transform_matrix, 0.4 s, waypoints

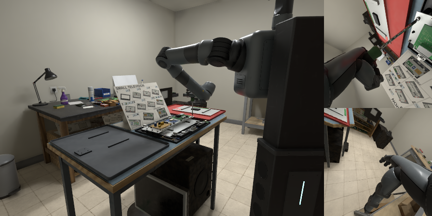R 470 -515 182, 0 0 -100, 98 21 0, 96, tips 17 -26 116, 31 121 114, 6 122 115, -20 122 111. L 569 321 185, 33 93 -15, -92 35 16, 0, tips 23 -36 94, 25 -44 67, 6 -40 66, -13 -39 61. Base. Camera -684 453 370, 98 2 -22, 1 -100 -1
right matrix: -0.210 0.978 0.001 0.470 0.978 0.210 0.001 -0.515 0.001 0.001 -1.000 0.182; gripper: 0.096; thumb: 0.017 -0.026 0.116; index: 0.031 0.121 0.114; middle: 0.006 0.122 0.115; ring: -0.020 0.122 0.111
left matrix: -0.198 -0.925 0.326 0.569 -0.084 0.347 0.934 0.321 -0.977 0.157 -0.146 0.185; gripper: 0.000; thumb: 0.023 -0.036 0.094; index: 0.025 -0.044 0.067; middle: 0.006 -0.040 0.066; ring: -0.013 -0.039 0.061
base: 0.000 0.000 0.000

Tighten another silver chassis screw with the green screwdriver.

right matrix: -0.205 0.979 0.000 0.469 0.979 0.205 0.000 -0.515 0.000 0.000 -1.000 0.183; thumb: 0.016 -0.030 0.114; index: 0.030 0.121 0.114
left matrix: -0.162 -0.986 0.027 0.548 -0.139 0.050 0.989 0.326 -0.977 0.157 -0.145 0.185; index: 0.025 -0.045 0.064; middle: 0.006 -0.040 0.060; ring: -0.013 -0.042 0.060
